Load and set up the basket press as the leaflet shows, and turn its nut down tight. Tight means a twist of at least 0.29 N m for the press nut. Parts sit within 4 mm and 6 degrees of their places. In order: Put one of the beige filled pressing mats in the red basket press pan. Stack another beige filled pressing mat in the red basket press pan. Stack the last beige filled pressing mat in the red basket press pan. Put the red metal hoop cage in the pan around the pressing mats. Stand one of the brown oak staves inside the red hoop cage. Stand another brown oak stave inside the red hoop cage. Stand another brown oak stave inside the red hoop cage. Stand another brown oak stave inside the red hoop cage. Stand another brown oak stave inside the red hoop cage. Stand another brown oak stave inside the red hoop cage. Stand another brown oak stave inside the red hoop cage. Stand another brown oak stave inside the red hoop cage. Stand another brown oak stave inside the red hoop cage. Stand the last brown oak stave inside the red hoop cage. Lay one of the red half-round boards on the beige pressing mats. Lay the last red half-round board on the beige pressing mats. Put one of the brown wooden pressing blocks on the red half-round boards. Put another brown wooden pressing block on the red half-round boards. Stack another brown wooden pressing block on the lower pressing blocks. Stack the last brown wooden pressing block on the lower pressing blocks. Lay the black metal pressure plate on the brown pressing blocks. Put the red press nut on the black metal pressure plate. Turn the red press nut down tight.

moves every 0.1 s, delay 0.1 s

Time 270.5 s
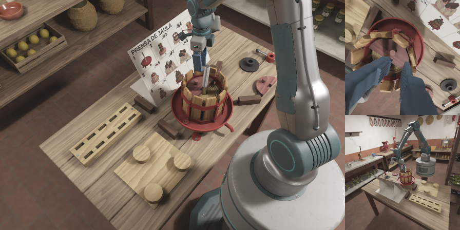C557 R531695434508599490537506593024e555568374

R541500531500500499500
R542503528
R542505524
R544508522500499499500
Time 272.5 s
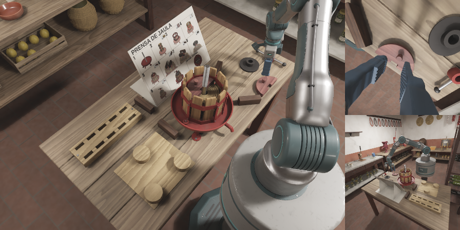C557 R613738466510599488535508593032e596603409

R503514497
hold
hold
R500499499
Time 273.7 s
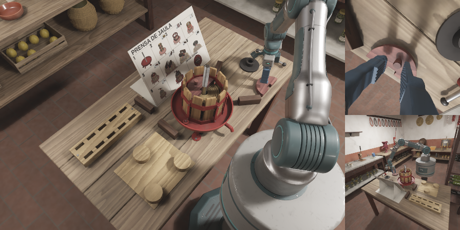C557 R614750465510599488535507593032e597611412

R501508497
R501505497
R500502498
hold
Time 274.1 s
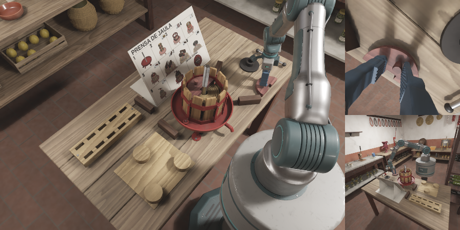C557 R615754464510599489535507593032e598614414

R500499499500500500468
hold
hold
hold
hold
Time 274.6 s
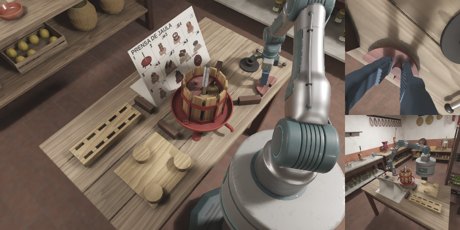C557 R614754464510599489535507593017e598614414

hold
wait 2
R500494499
R500488499
R499479499
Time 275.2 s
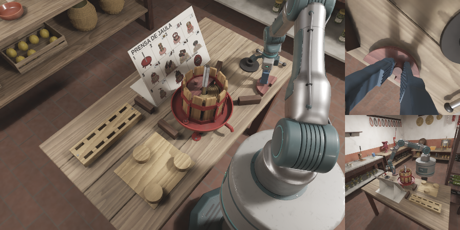C557 R614752464510599489535507593017e598614413

R499473498500499500500
R498465496500494500500
R498461494500490500500
R497463493500486500500
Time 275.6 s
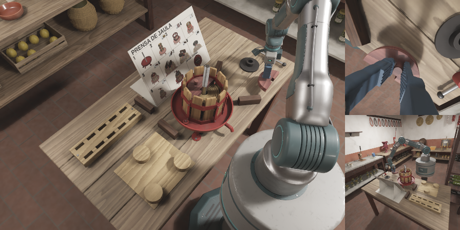C557 R614741463511599490530507595017e597605410

R496468493499483500500
R495472493499482500500
R495474493500483500500
R495476492500483500500
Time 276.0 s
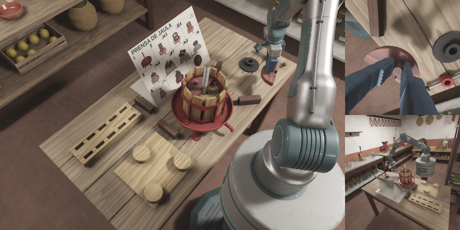C557 R612728461513599492505507600017e594594404

R494478491500483500500
R494480490500482500500
R494481490500482500500
R493481490499483500500
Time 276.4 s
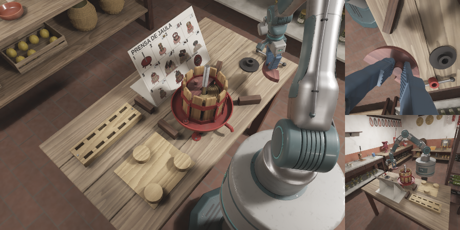C557 R610719457515599497479506598017e592585398

R492482491499483500500
R492483492500483500500
R492484491500483500500
R492484490500482500500
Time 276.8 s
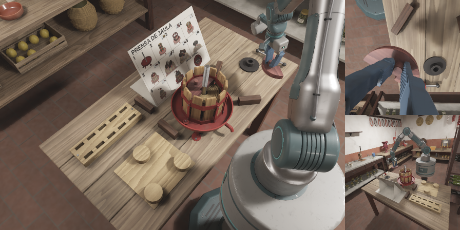C557 R606712454516599500455507589017e590578392

R492485490500482500500
R492486489499483501500
R491487489499483501500
R491487489500483500500
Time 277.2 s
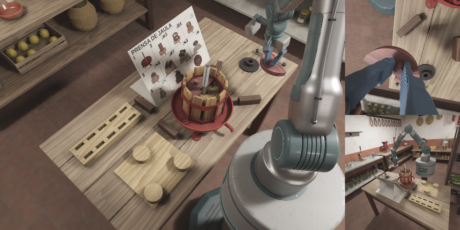C557 R603707450514599504433507574017e588572386

R490488489500483500500
R490489488500482500500
R490489489500482500500
R490489488500483500500
